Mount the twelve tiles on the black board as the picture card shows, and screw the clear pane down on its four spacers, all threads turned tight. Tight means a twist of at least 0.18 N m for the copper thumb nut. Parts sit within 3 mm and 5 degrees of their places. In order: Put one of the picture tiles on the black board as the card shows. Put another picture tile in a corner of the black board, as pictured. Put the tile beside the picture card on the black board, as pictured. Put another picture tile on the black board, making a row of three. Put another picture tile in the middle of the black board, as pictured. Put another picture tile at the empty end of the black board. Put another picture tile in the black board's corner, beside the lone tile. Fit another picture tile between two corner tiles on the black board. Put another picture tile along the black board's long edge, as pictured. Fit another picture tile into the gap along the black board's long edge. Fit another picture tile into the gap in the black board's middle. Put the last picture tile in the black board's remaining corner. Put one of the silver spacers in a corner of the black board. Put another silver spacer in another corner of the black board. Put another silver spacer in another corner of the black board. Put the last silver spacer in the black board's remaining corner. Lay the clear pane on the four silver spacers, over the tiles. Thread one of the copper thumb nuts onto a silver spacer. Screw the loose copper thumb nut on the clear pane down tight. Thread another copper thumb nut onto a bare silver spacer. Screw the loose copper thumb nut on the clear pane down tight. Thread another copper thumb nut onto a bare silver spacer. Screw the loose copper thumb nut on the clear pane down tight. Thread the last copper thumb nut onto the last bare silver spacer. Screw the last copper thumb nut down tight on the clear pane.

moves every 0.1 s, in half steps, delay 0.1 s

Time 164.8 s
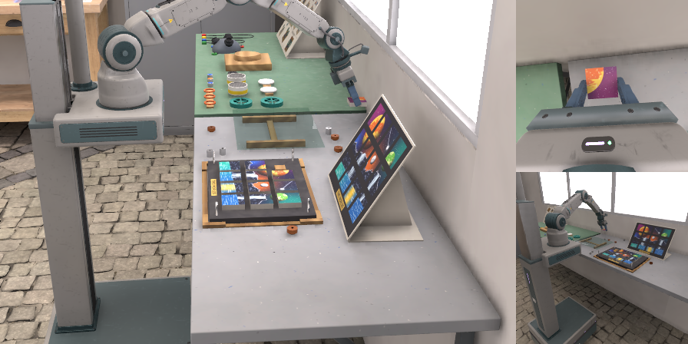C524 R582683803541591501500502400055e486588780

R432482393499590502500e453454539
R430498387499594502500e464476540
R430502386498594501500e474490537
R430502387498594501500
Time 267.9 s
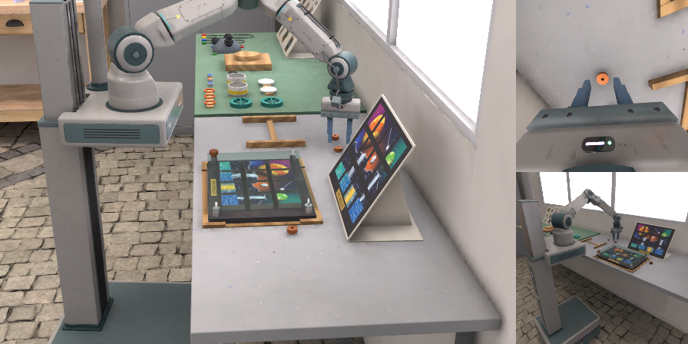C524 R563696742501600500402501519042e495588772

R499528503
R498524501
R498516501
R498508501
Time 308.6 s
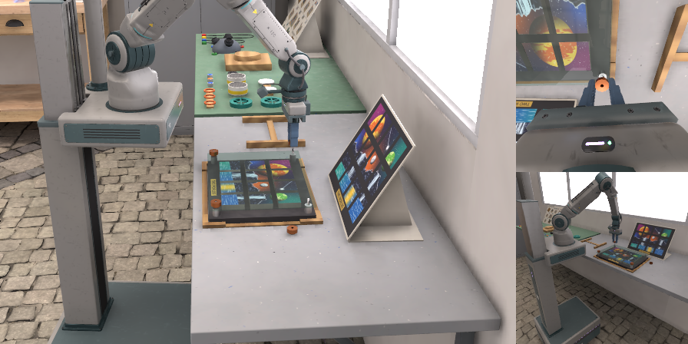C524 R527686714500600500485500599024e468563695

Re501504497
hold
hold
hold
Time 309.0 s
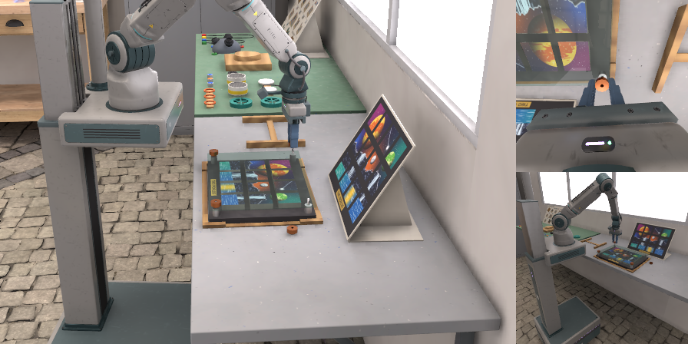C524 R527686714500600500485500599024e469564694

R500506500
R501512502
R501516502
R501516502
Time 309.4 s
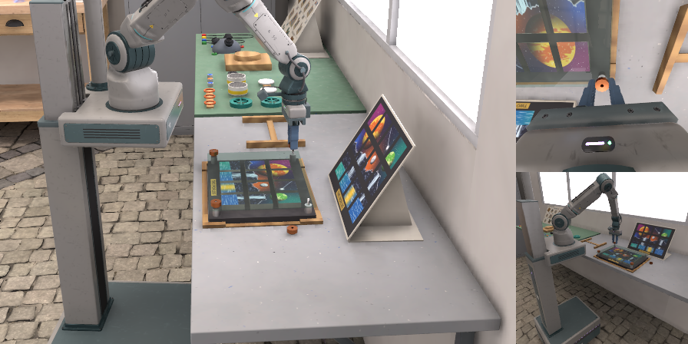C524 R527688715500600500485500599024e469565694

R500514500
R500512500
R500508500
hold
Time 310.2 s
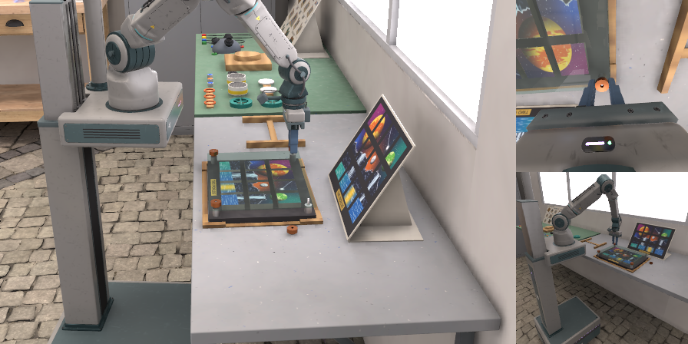C524 R527690715500600500498500600024e471566695

R498504501500608500500
R498504501501618502500
R498504501501620502500
R498504501500620500500
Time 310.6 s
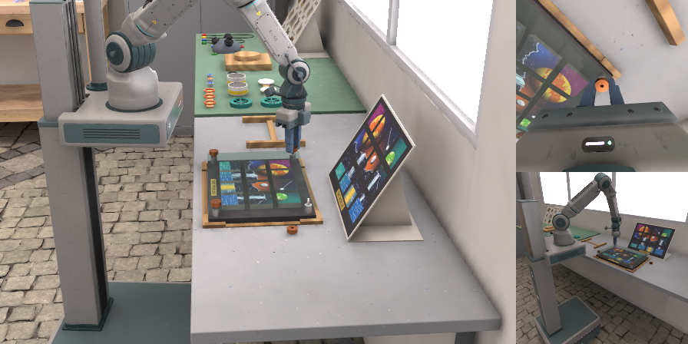C524 R527690714500600500568500574023e473562703

R498504501500620500500
R498504501501620502500
R498504501501620502500
R498504501501620502500
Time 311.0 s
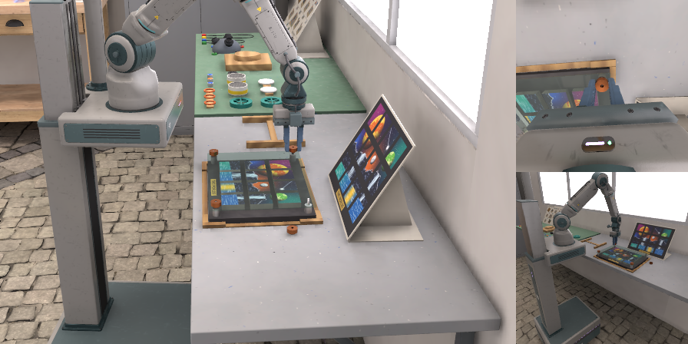C524 R527690714500600500600500498023e476560712

R498502501500620500500
R498504501500620500500
R498504501501620502500
R498502501501620502500
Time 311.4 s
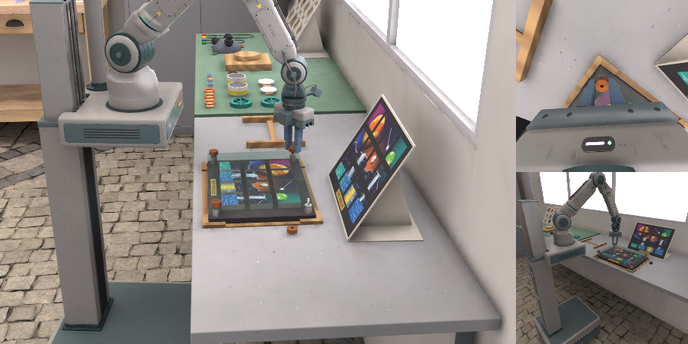C524 R527690715500600500564500423023e478558721

R499502503500620500500
R499502503500620500500
R499502503500618500500
R498502501500618500500
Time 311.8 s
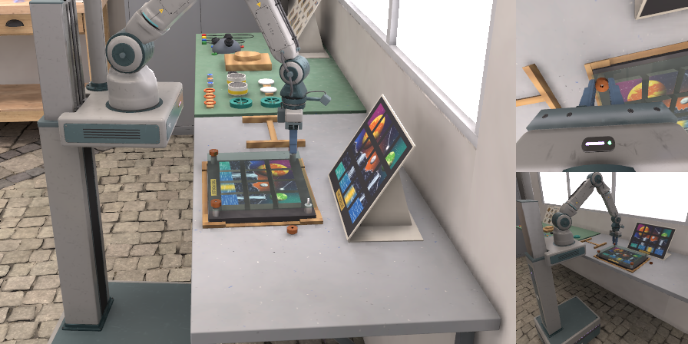C524 R527690715500600500484500401023e480558730

R498502501500620500500
R498502501500620500500
R499502503500618500500
R498502501500618500500
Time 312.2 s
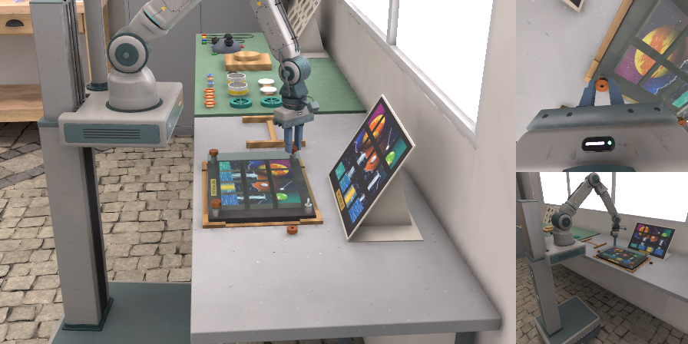C524 R527691715500600500415500447023e482560739

R498502501500618500500
R499502503500620500500
R499502503500620500500e512520552
R499502503500618500500
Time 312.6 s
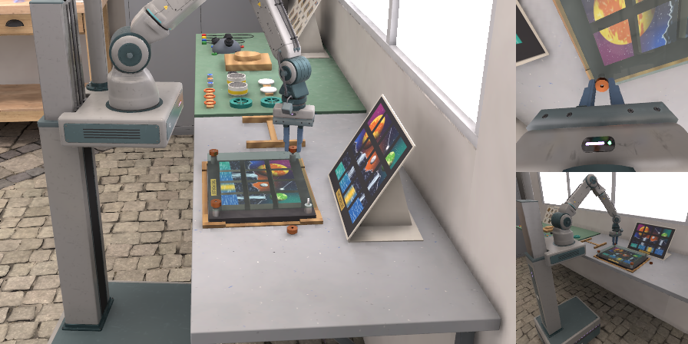C524 R527691715500600500404500529023e484562749

R499504503500618500500
R498504501500618500500
R498504501500618500500
R498504501500618500500
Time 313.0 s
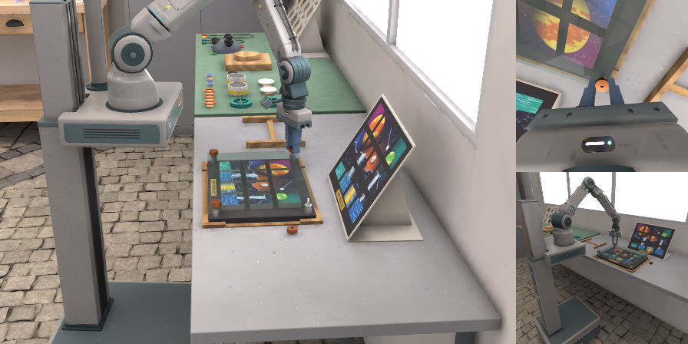C524 R527691715500600500458500591023e487567758

R498504501500618500500
R498504501500620500500
R498504501500616500500e508534545
R498504501498600501500
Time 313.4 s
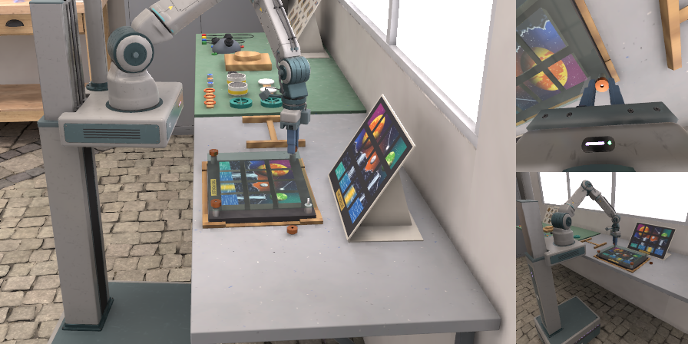C524 R527691715500600500541500591023e488572767

R498504501498580501500
R498504501500546500500
hold
R498504501500502500500
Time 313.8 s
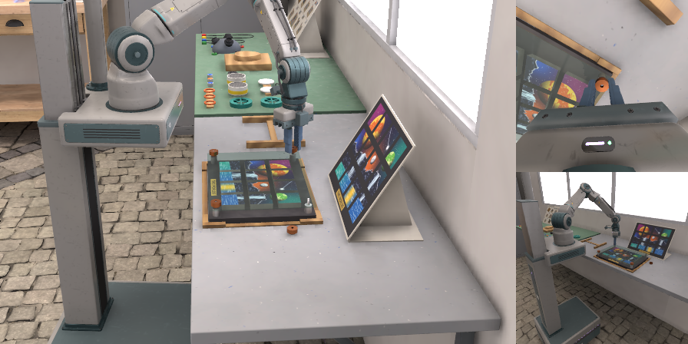C524 R527691714500600500578500563023e489577772

hold
R498504501500496500514
R498504501500474500511
R498502501500446500500
R500498500500414500500
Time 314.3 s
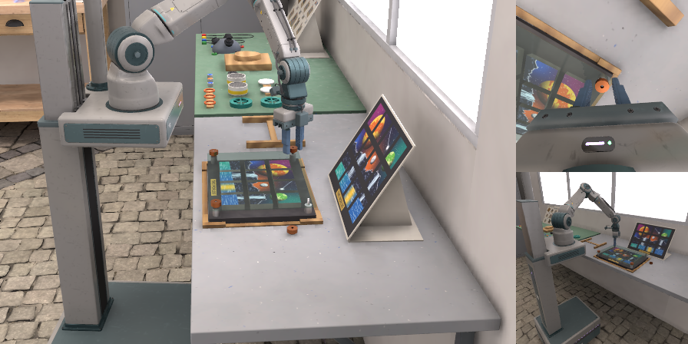C524 R527691715500600499574500567036e489576772

R500498500500390500500
R499500498500378500500
R499500498500376500500
R500500500500376500500
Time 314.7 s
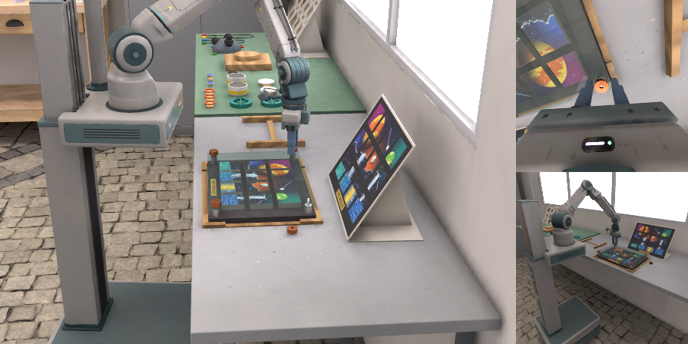C524 R527691715500600499511501599034e488571765

R500498500500376500500e492478461
R502498499500376500500
R500500500500376500500
R500500500500376500500
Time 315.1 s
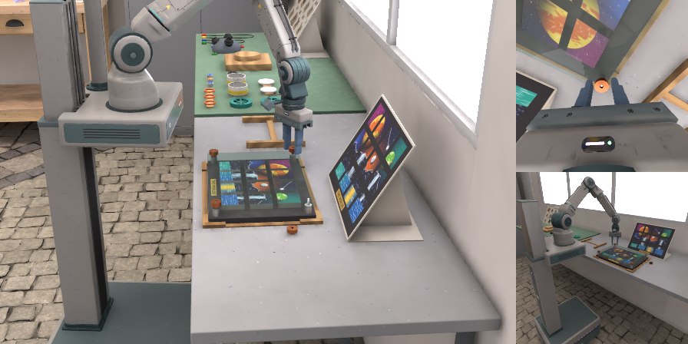C524 R527691715501600499429501571034e486566756

R498498501500376500500
R501498502500376500500
R500498500500378500500
R500500500501378502500
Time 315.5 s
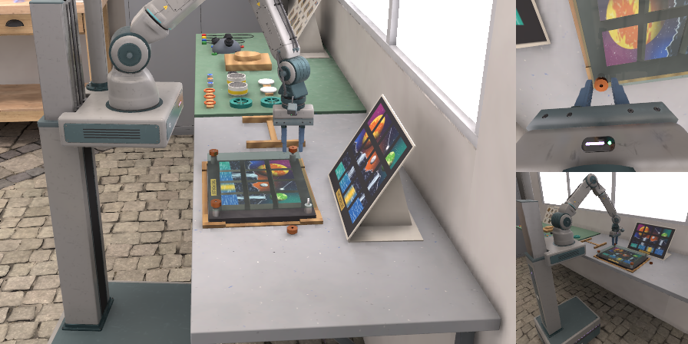C524 R527691715501600500401501489034e484561746

R500500500501376502500
R500500500500376500500
R500498500500376500500
R500498500500376500500
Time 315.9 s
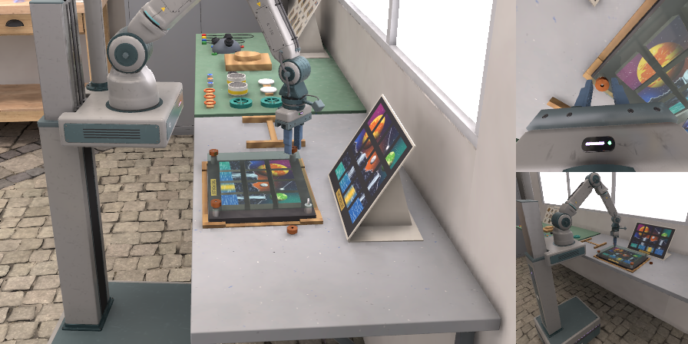C524 R527691715500600500446501416034e482559736

R500498500500376500500
R500500500500378500500
R500500500500378500500
R500500500500376500500
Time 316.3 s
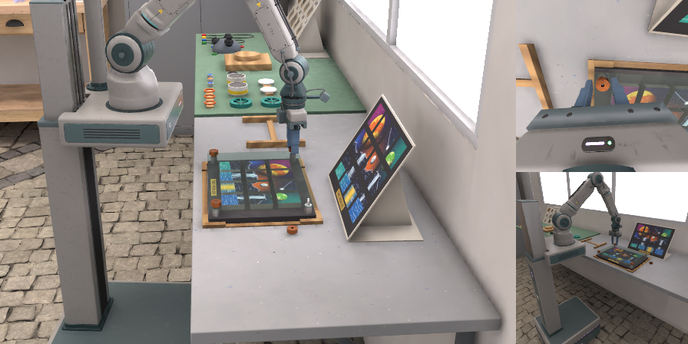C524 R527690715500600500532500405034e479558727

R499498498500376500500
R499500498500376500500
R500500500500378500500
R500500500500378500500
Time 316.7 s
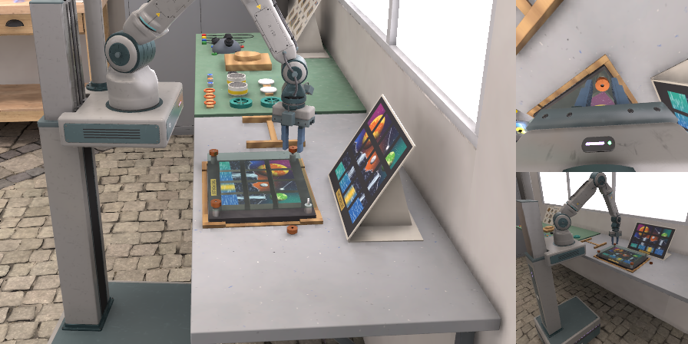C524 R527690715500600500594500465034e477559717

R500498500500380500500
R500500500500398500500
R500500500500422500484
R500500500500456500500
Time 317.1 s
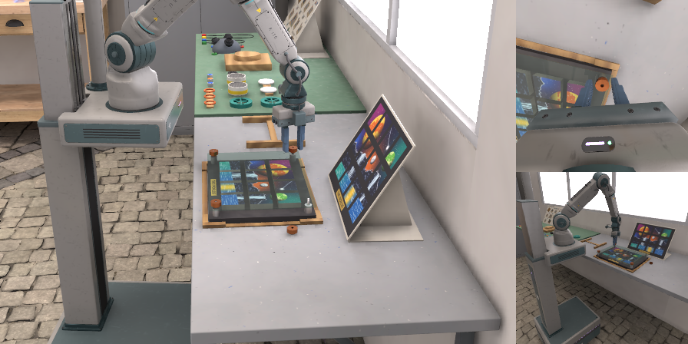C524 R527690715500600500589501546034e474561708

hold
hold
hold
R498500501500500500492
hold
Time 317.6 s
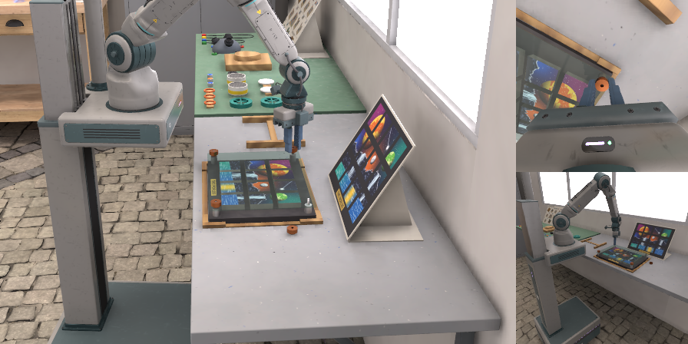C524 R527690715500600499578501562023e474561706

hold
R498500501500530500500e504496518
R498500501500562500500
R498500501500592500500
R498500501500612500500
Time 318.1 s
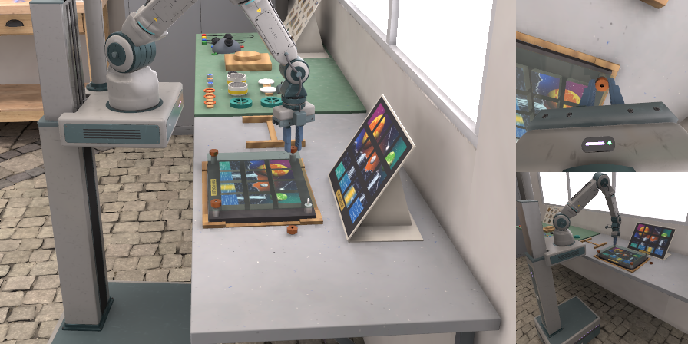C524 R527690715500600499592501538023e474561709

R498500501500622500500
R498500501500624500500
R498500501500624500500
R498500501500626500500
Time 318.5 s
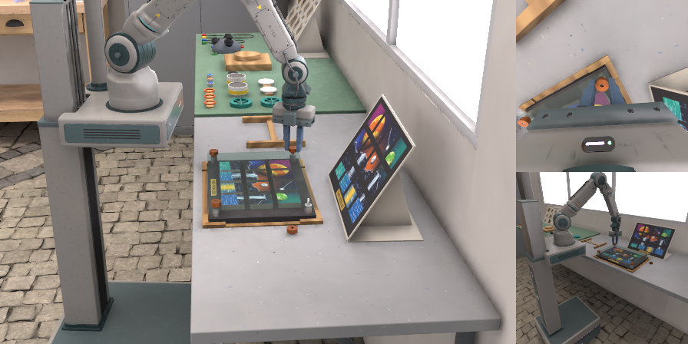C524 R527690715500600500589500455023e477559717

R498500501500626500500
R496500502500624500500
R496502502500624500500
R496502502500626500500
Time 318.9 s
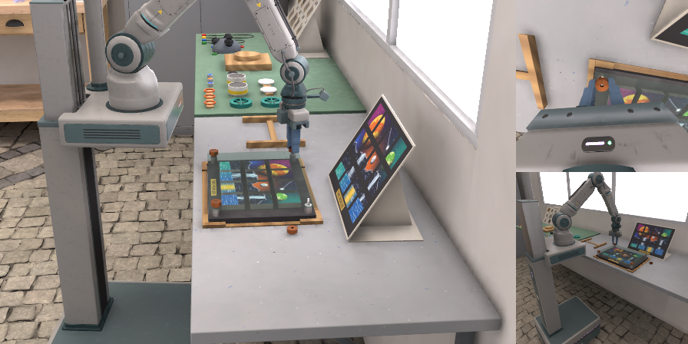C524 R527690715500600500522500402023e479558726

R496502502501626502500
R496502502501624502500
R496502502500624500500
R496502502500624500500
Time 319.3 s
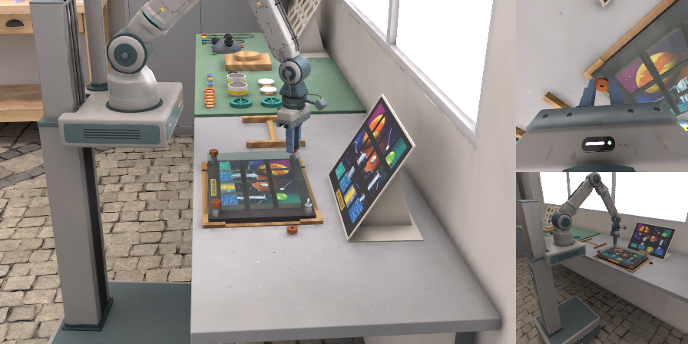C524 R527690715500600500438501421023e481559736

R498502501500626500500e515514553
R498500501500626500500
R499500503500624500500
R499500503500624500500
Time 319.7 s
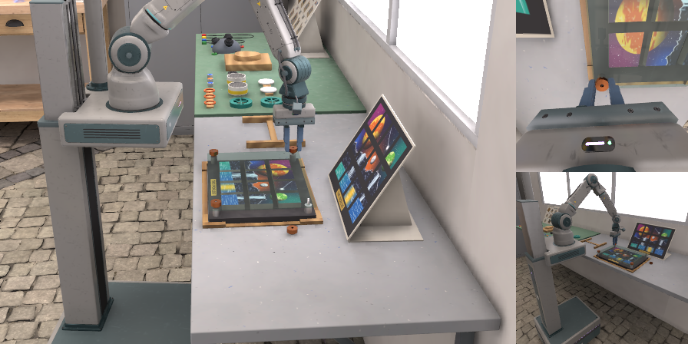C524 R527690715501600500400501499023e484561746

R497500504500624500500
R497502504500624500500
R499502503500624500500
R498500501500624500500
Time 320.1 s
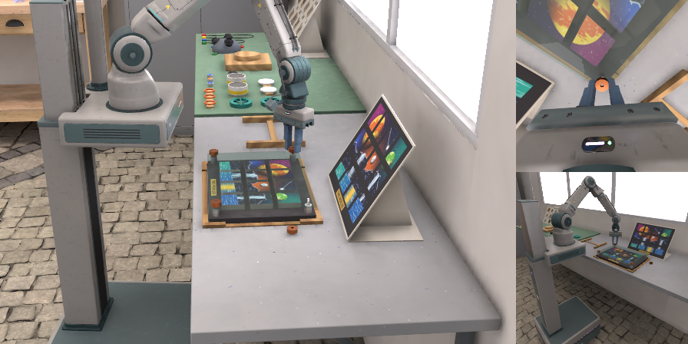C524 R527690715500600499436501577023e486565756

R498500501500624500500
R498500501500624500500
R498500501500624500500e510534548
R498500501500620500500
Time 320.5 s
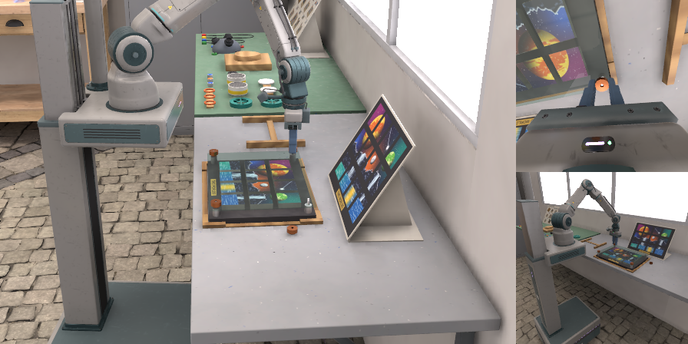C524 R527690715500600500519500598023e488570765

R498500501500604500500
R498500501500580500500
R498500501500546500500
hold
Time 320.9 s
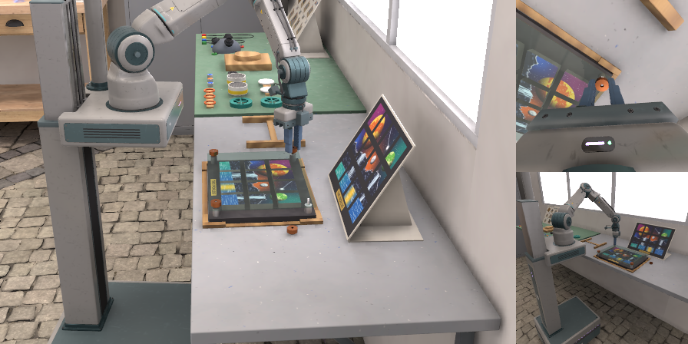C524 R527690715500600500576500565023e489576772

hold
hold
R498500501500474500514
R498500501500446500511
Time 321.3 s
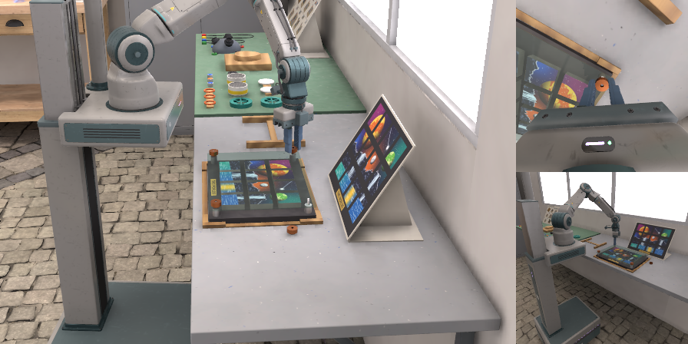C524 R527690715500600500577501563023e489577773

R497500499500412500500
R499500498500390500500
R500500500500378500500e492474466
R503498501500376500500
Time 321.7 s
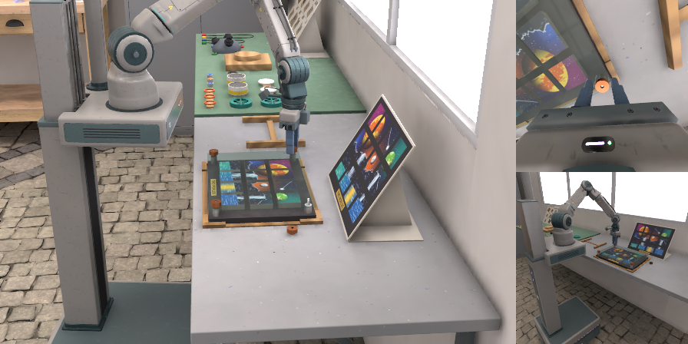C524 R527691715500600499522501597034e488572767

R501498502500376500500
R499500498500376500500
R499500498500376500500
R500500500500376500500
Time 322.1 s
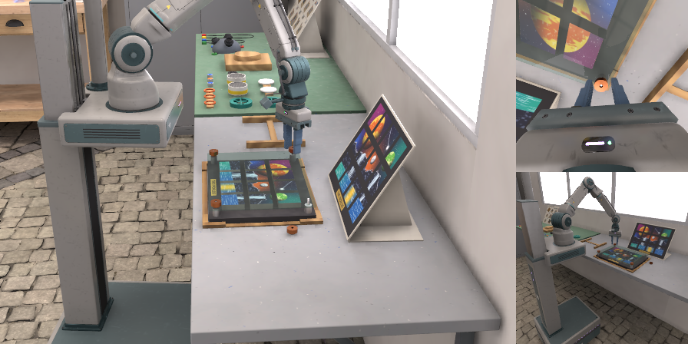C524 R527691715500600499438501578034e486567759

R500498500500376500500
R500498500500376500500
R500500500500376500500
R500500500501376502500
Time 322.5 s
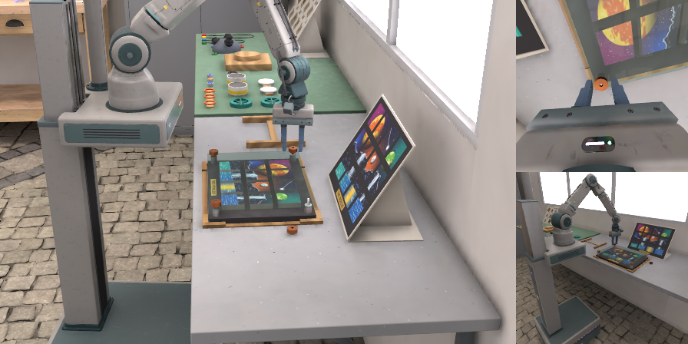C524 R527690715501600500400501501034e484562749

R500500500501376502500
R500500500500376500500
R500500500500376500500
R500500500500376500500
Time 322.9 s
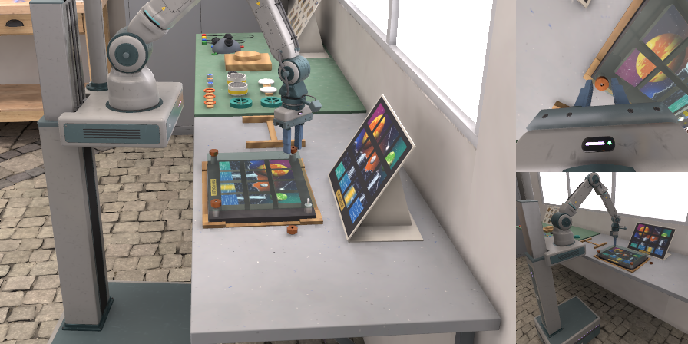C524 R527691715500600500437500422034e482559739

R500498500500378500500
R499500498501378502500
R499500498501376502500
R499500498500376500500
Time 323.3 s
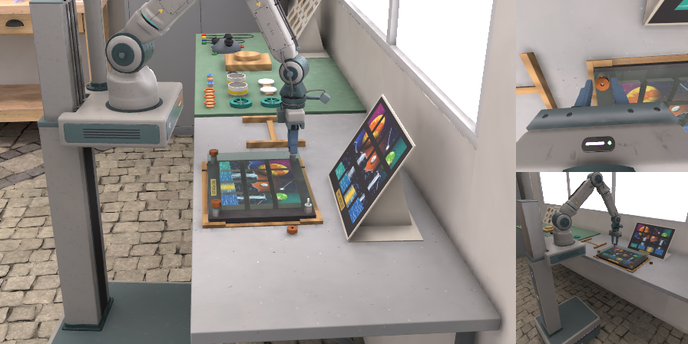C524 R526690715499600500521501402034e480558729

R500500500502376499500
R500500500500378500500e491504460
R500500500500378500500
R501500502500376500500
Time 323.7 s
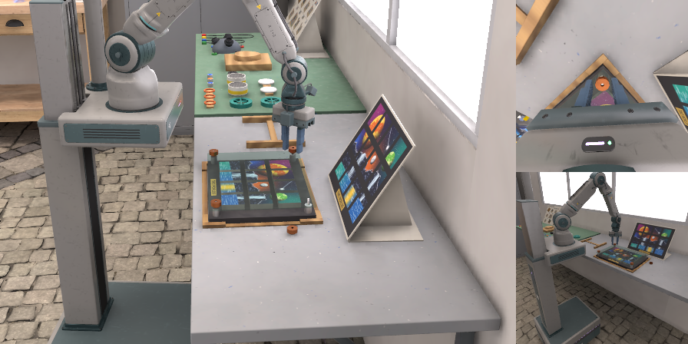C524 R527690714499600500589501455034e478559720

R500500500500376500500
R500500500500380500500
R500500500500398500500
R500500500500422500484
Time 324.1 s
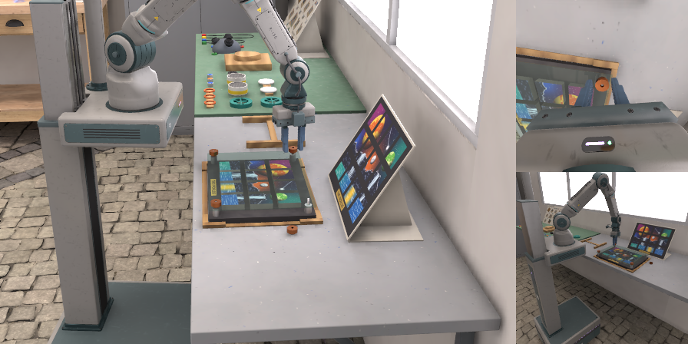C524 R527690715499600499592501539034e475560710

R500500500500456500500
hold
hold
hold
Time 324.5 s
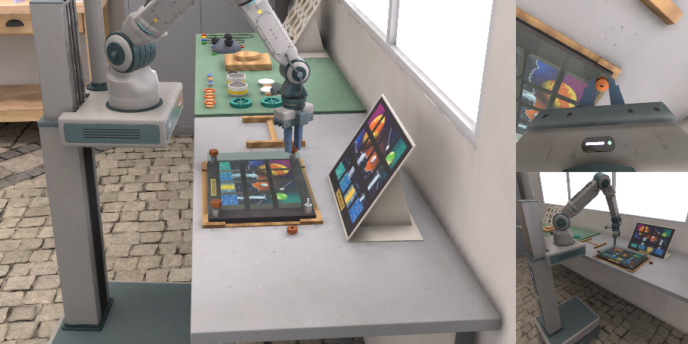C524 R527690714500600499578501563024e474561706

R500500500500502500492
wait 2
R498500501500528500500
R498500501500560500500
R498500501500592500500
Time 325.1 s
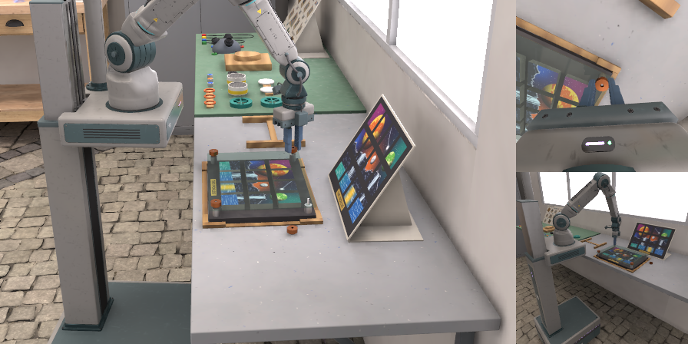C524 R527690714499600499586501552023e474561707

R498500501500612500500
R498500501500622500500
R498500501500624500500
R498500501500624500500e514494551
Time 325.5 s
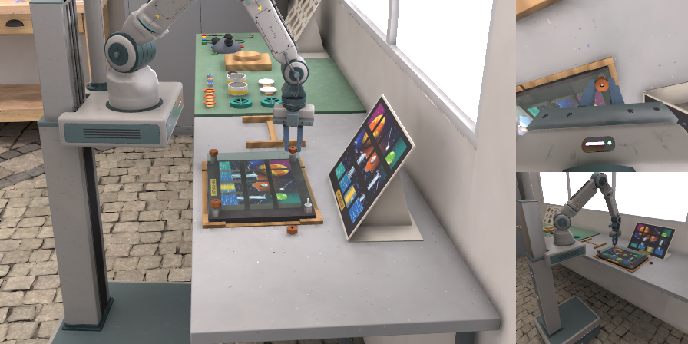C524 R527691715499600500597501475023e476559715

R500502500500624500500
R498502501500624500500
R498502501500624500500
R498502501500624500500
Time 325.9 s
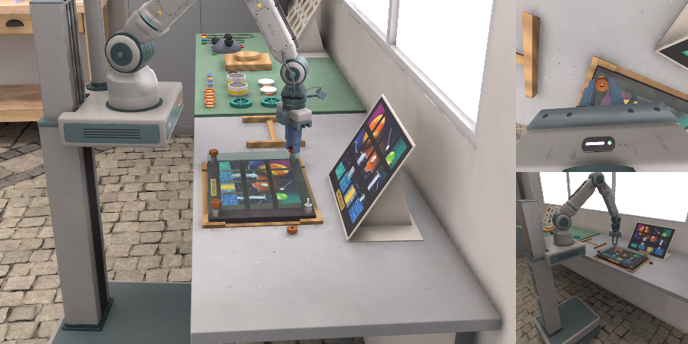C524 R527691715500600501542501409023e479558725

R498502501500624500500
R498502501500624500500
R498500501500624500500
R498502501500624500500
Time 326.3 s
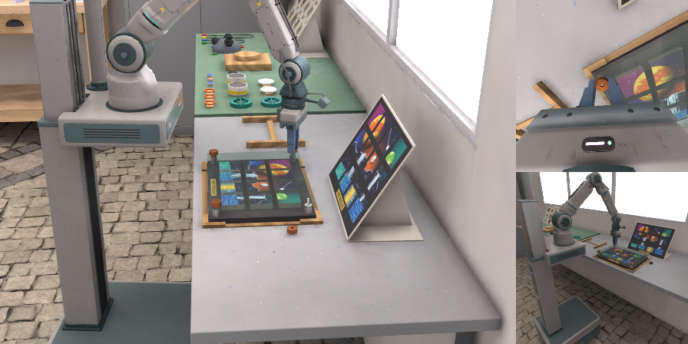C524 R527691715500600501456501410023e481559734

R498500501500624500500
R499500503500624500500
R499500503500624500500
R499500503500622500500
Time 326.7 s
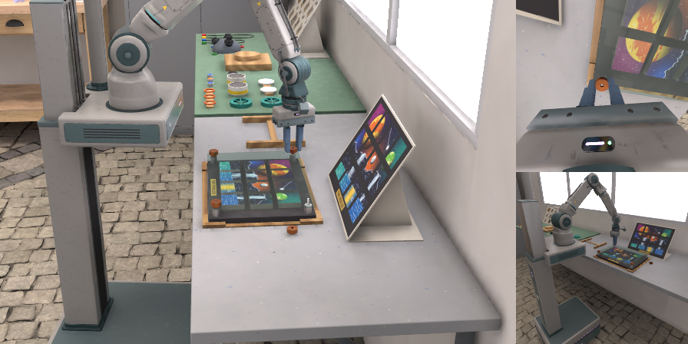C524 R527691715501600500403501478023e483561743

R499500503500622500500
R499500503500624500500
R501500502500624500500e512526556
R501500502500622500500
